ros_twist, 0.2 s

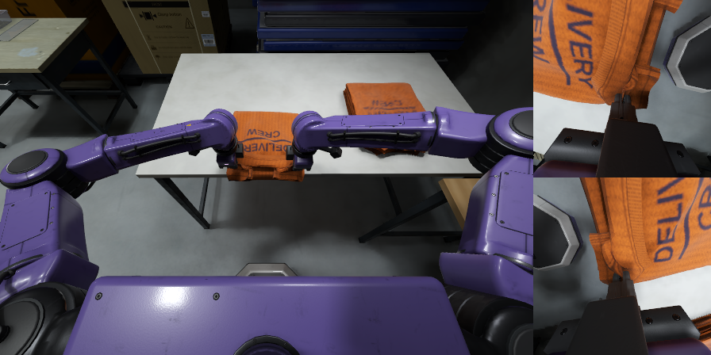R 479 -102 33, 17 0 -98, 98 0 17, 4. L 487 114 33, 18 0 -98, -98 0 -18, 3. Base. Head 0 60. Camera 116 0 587, 50 0 -87, 0 -100 0

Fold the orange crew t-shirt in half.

right_twist: {linear: {x: -0.001, y: 0.001, z: 0.005}, angular: {x: 0.00, y: -0.01, z: 0.00}}
right_gripper: {position: 0.018}
left_twist: {linear: {x: -0.002, y: -0.001, z: 0.004}, angular: {x: 0.00, y: 0.03, z: 0.00}}
left_gripper: {position: 0.018}
cmd_vel: {linear: {x: 0.000, y: 0.000}, angular: {z: 0.00}}
head: {pan: 0.00, tilt: 0.00}
